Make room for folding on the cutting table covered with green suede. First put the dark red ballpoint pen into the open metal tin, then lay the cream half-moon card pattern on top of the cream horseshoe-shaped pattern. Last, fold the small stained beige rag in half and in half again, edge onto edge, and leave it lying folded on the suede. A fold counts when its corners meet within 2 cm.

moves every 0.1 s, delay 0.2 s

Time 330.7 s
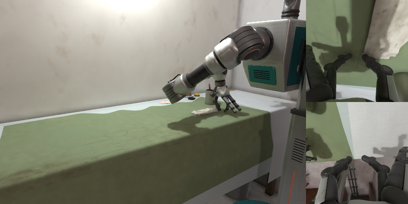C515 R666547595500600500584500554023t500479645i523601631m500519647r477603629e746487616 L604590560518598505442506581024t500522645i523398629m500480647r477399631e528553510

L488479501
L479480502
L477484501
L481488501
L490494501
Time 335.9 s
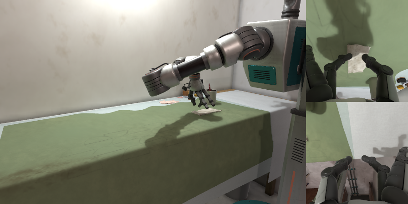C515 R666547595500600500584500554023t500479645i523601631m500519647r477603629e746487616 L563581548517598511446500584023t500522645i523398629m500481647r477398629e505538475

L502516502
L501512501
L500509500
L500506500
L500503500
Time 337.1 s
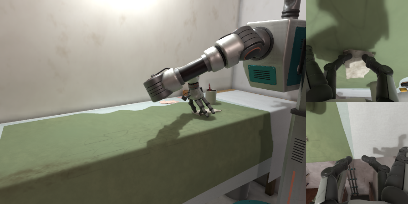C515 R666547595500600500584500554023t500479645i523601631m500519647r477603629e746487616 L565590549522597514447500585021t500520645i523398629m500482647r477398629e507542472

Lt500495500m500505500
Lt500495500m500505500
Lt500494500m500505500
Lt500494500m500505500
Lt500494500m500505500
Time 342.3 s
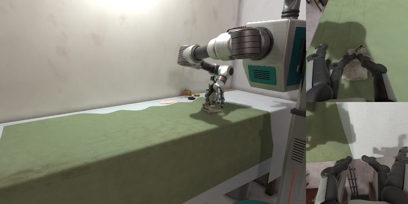C515 R666547595500600500584500554023t500479645i523601631m500519647r477603629e746486616 L586581564446568451439509579000t500509645i523422645m500492647r477422645e555511552

L509511506495500507500e534502508
L507513504497501505500e527507505
L506512503498500504500e522507503
L504507502499500502500
hold
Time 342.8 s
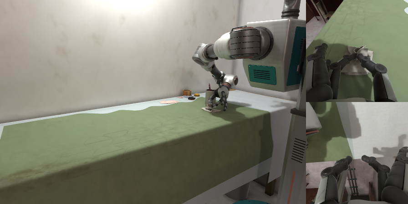C515 R666547595500600500584500554023t500479645i523601631m500519647r477603629e746486616 L591587568438553443437508577000t500509645i523422645m500492647r477422645e574513557

hold
hold
L498494499
L495489498
L493490497
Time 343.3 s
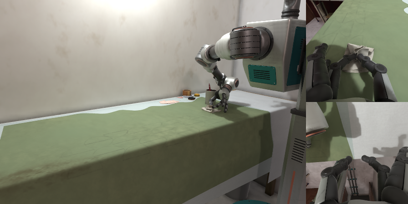C515 R666547595500600500584500554023t500479645i523601631m500519647r477603629e746486616 L592588568437552443437508577000t500509645i523422645m500492647r477422645e574512557

L492495496
L494502498
L498507500
L501509501
L502508501
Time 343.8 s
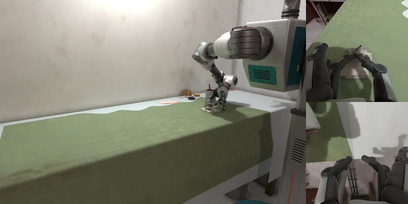C515 R666547595500600500584500554023t500479645i523601631m500519647r477603629e746486616 L589585566437552443437508577000t500509645i523422645m500492647r477422645e570511557

L501505501
hold
hold
hold
L502498501
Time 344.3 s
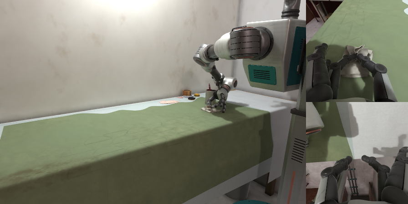C515 R666547595500600500584500554023t500479645i523601631m500519647r477603629e746486616 L589588567437552443437508577000t500509645i523422645m500492647r477422645e572512557

L503497502
L504497502
L505498503
L505499503
L505499503
L505500503
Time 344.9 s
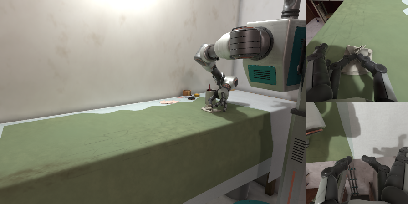C515 R666547595500600500584500554023t500479645i523601631m500519647r477603629e746486616 L591587568437552443437508577000t500509645i523422645m500492647r477422645e574512557

L504501502
L502501501
hold
hold
hold
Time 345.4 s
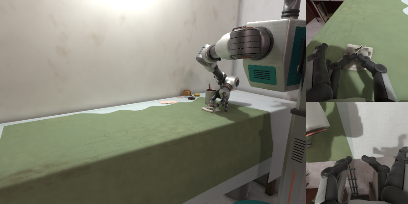C515 R666547595500600500584500554023t500479645i523601631m500519647r477603629e746486616 L593587569437552443437508577000t500509645i523422645m500492647r477422645e576513557

Lt500492496i500494497m500513493r500494497
Lt500505499i500483490m500497498r500483490
Lt500514499i500482489m500486499r500482489
Lt500516500m500484500
Li500489491r500488491
Lt500507500m500494500
hold
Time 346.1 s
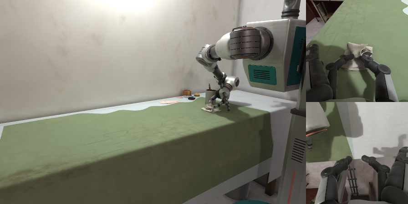C515 R666547595500600500584500554023t500479645i523601631m500519647r477603629e746486616 L593587569437552443437508577023t500521645i523404635m500480646r477404635e576513557

Lt500501500i500497498
hold
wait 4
L501499501
L506497504e509496502
L512494507e515491502
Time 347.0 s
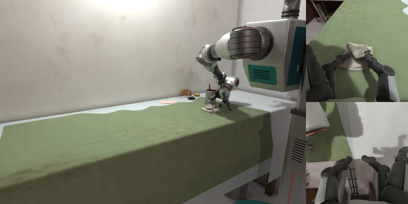C515 R666547595500600500584500554023t500479645i523601631m500519647r477603629e746486616 L593587569437552443437508577031t500525645i523397629m500477646r477398630e576513557

L513491507502500498500
L510488506504501495500
L505485503507501492500
L501483501509501489500
L499482499510501487500
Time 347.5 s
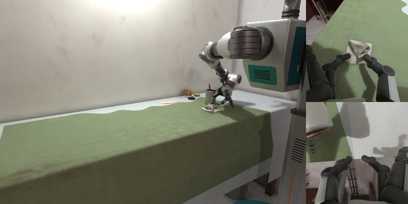C515 R666547595500600500584500554023t500479645i523601631m500519647r477603629e746487616 L598582573439558446438508578031t500525645i523397629m500477646r477398630e577505558

L499482497511501486500
L499483494511501486500
L499485491510501486500
L499487488510501486500
L500489486511501486500
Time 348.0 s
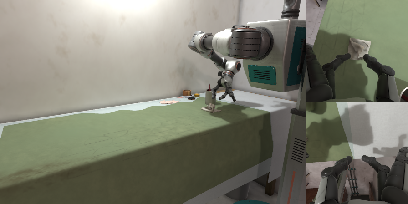C515 R666547595500600500584500554023t500479645i523601631m500519647r477603629e747487616 L599573571455581462442506581031t500525645i523397629m500477646r477398630e557492554

L500491483511501486500
L500493482510501486500
L500494481510501486500
L500494481510501486500
L500493482510501487500
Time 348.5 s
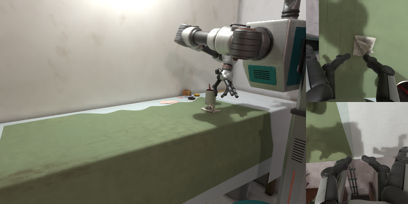C515 R666547595500600500584500554023t500479645i523601631m500519647r477603629e747487616 L599568563477596482445503584031t500525645i523397629m500477646r477398630e537486543

L500494483509501488500
L500496487506501490500
L500497492504500493500
L500498496502500497500
hold
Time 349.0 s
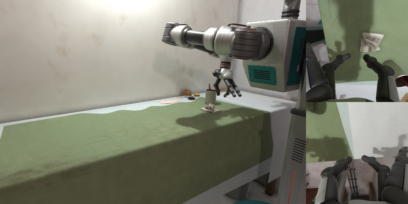C515 R666547595500600500584500554023t500479645i523601631m500519647r477603629e747487616 L600566554498600499447500585031t500525645i523397629m500477646r477398630e523486532

hold
L498503503499496499500t500503500m500497500
L495505505498492498500t500507500m500493500
L492506507497487497500
L490507509497484496500
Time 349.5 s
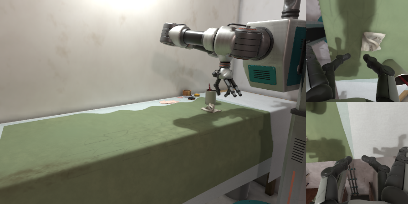C515 R666547595500600500584500554023t500479645i523601631m500519647r477603629e746487616 L599566555501600499444501583033t500526645i523397629m500475646r477398630e522488531

L490508510497483496500e491507491
L490508510497483496500
L490508510497482496500
L489509510497482496500
L489509510497483496500
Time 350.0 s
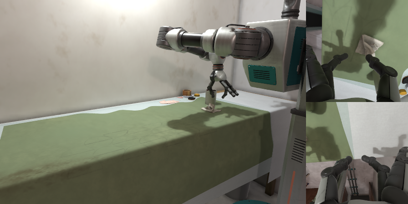C515 R666547595500600500584500554023t500479645i523601631m500519647r477603629e746486616 L594570560509599495422510561044t500532645i523397629m500470646r477398630e517493526

L490508510497483496500
L492508509498485496500
L495509506498488497500
L499512503499493498500
L503515501500497499500
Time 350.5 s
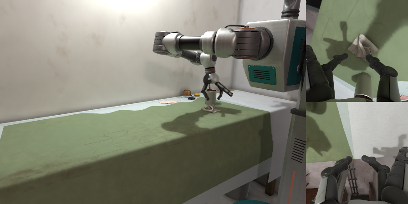C515 R666547595500600500584500554023t500479645i523601631m500519647r477603629e746486616 L590574564518598494409519536044t500532645i523397629m500470646r477398630e513498522

L504514500
L503511500
L502509499
L501507499
L500504500
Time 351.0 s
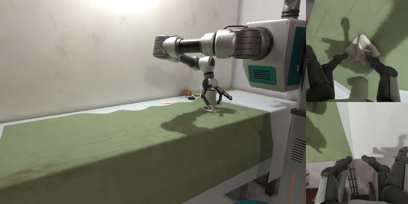C515 R666547595500600500584500554023t500479645i523601631m500519647r477603629e746486616 L590581565520598494407521529044t500532645i523397629m500470646r477398630e514502522

hold
hold
hold
L503501500
L505502500
L507502500
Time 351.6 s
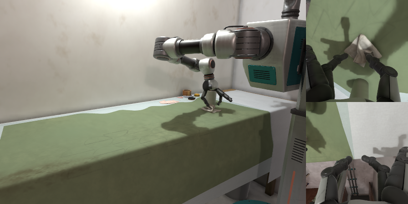C515 R666547595500600500584500554023t500479645i523601631m500519647r477603629e746486616 L591583565520598494407521529044t500532645i523397629m500470646r477398630e514504522

L508500500
L508497499
L508495498
L508495498
L509496498
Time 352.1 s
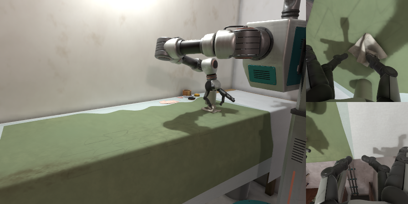C515 R666547595500600500584500554023t500479645i523601631m500519647r477603629e746486616 L595583565520598494407521530044t500532645i523397629m500470646r477398630e516504525

L509497498
L510497497
L510497497
L508498497
L505499498
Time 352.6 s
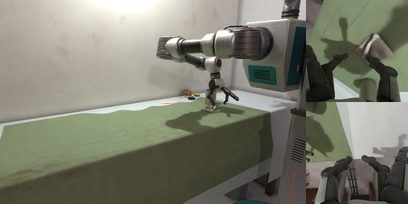C515 R666547595500600500584500554023t500479645i523601631m500519647r477603629e746486616 L600581563520598494407521529044t500532645i523397629m500470646r477398630e519503528

hold
hold
hold
L500503505
L501505508
L503507507
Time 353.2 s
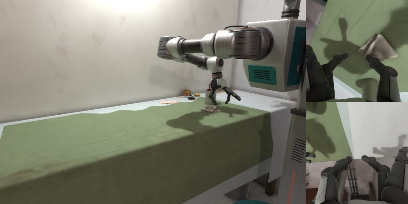C515 R666547595500600500584500554023t500479645i523601631m500519647r477603629e746486616 L602581563520598494407521529044t500532645i523397629m500470646r477398630e519503529

L505508505e506502506
L507506500
L508503496
L508502494
L507502494
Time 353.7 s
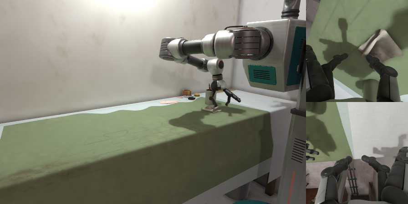C515 R666547595500600500584500554023t500479645i523601631m500519647r477603629e746486616 L604584565520598494407521529044t500532645i523397629m500470646r477398630e522504532

L507503494
L507504494
L506502495
L505499496
L503493497
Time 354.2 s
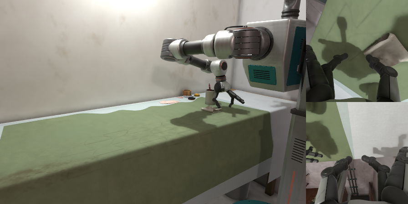C515 R666547595500600500584500554023t500479645i523601631m500519647r477603629e746486616 L608585562520598494407521529044t500532645i523397629m500470646r477398630e524506533

L500486498
L497479498
L494475498
L494477498
L495482498
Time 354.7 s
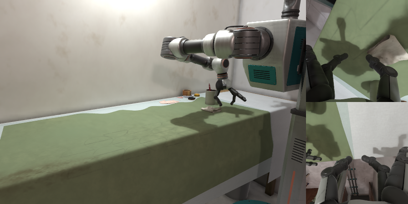C515 R666547595500600500584500554023t500479645i523601631m500519647r477603629e746486616 L608578561520598494407521529044t500532645i523397629m500470646r477398630e522500532

L497489499
hold
hold
hold
L501499500500503501500
